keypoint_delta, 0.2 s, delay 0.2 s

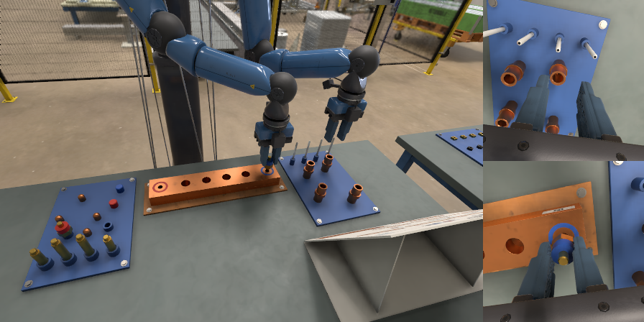R 107 461 548, 0 100 0, 97 0 25, 25. L 310 410 612, 0 100 0, 97 0 26, 34. Base. Camera 539, 3 65 76, 100 -5 0

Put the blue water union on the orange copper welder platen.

R501511500511500502488500497 L500500500
